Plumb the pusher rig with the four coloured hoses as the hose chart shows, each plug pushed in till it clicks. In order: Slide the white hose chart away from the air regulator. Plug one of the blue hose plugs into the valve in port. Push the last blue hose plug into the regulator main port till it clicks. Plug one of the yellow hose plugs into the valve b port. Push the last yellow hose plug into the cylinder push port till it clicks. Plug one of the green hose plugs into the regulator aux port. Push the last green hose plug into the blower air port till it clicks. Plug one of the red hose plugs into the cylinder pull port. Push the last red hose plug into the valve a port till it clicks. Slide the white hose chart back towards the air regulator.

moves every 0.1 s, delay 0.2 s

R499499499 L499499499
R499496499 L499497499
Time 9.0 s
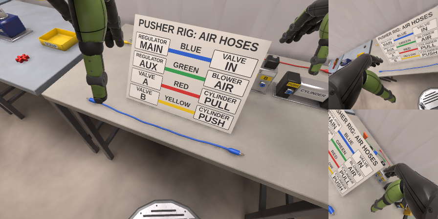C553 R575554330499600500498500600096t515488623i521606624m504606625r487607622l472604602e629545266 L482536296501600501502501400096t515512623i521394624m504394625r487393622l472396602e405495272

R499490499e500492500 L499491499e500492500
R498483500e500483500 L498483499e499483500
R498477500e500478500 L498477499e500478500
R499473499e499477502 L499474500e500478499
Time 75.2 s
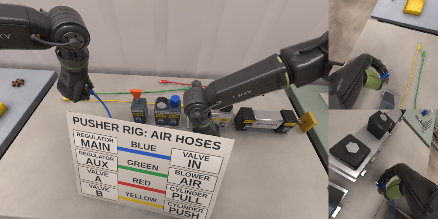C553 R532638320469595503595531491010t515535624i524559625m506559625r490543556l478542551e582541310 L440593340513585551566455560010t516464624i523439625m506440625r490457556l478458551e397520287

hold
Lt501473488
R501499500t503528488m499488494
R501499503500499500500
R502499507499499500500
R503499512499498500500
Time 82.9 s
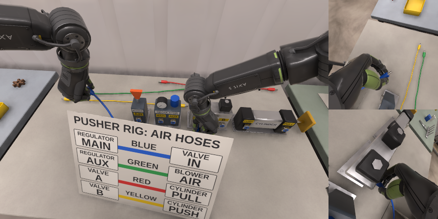C553 R533639330469595499595531494008t512536624i524561625m506557624r490541558l478541553e582542311 L440593341513585551566455560010t514464624i523440626m506440625r490457556l478458551e397520288

R501499494t504490500i499507500m500510501
R500499491t501495500i499503500m500503500r500500502l501500502
R500497493t500499500 L501498496
R500493496i500499500m500499500r500500502 L502500497500502499500
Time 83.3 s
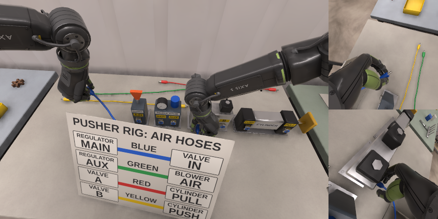C553 R533639327469595499595531494027t516526624i523568625m506568625r490541563l478540556e583542309 L440594340513585551566455560010t514464624i523440626m506440625r490457556l478458551e397520287

R501487499r500500502l500500501 L504502499499504499500
R501477500501501500500 L506505500498506499500
R501468500501502500500 L509507500498508498500
R504459500501503500500r500500501l500499501 L515510498497511497500
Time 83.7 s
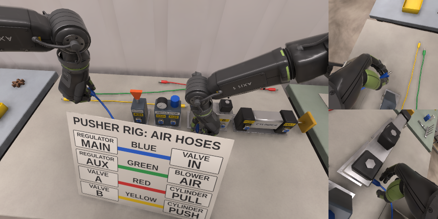C553 R533631327469595501595531493025t516526624i523567625m506567625r490540565l478540558e584538309 L442596340518586548569455556010t514464624i523440626m506440625r490457556l478458551e397521288

R509454500501504500500 L521514496496514497500
R516454501501506501500e520475482 L527518494495515497500
R524456502501509503500l501500501e526478477 L533520491495515498500
R531460502501511503500 L539522489495516499500e526507521
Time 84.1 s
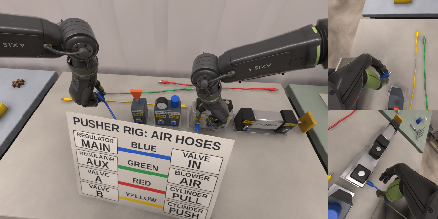C553 R539611328468595505594532486025t516526624i523567625m506567625r490540566l478539559e591527303 L453603338530588537578455544010t514464624i523440626m506440625r490457556l478458551e400524292

R537462503501513504500 L544523488494516500500
R539464503501514504500 L545524487493516501500
R540464503501514504500 L545525486494516501500
R539464502501514503500 L543526486495516501500
